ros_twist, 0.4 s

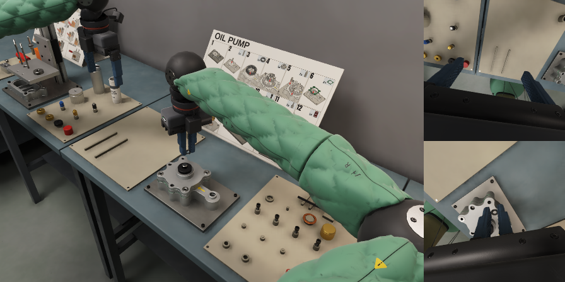R 710 65 873, 0 1 -100, 94 -34 0, 13. L 698 361 982, -1 0 -100, 0 -100 0, 110. Base. Camera 252 -380 1388, 62 50 -61, 64 -77 3

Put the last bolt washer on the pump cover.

right_twist: {linear: {x: -0.007, y: 0.030, z: -0.038}, angular: {x: -0.01, y: 0.01, z: 0.00}}
right_gripper: {position: 0.011}
left_twist: {linear: {x: 0.001, y: -0.001, z: -0.001}, angular: {x: 0.00, y: 0.00, z: 0.00}}
left_gripper: {position: 0.110}
cmd_vel: {linear: {x: 0.000, y: 0.000}, angular: {z: 0.000}}
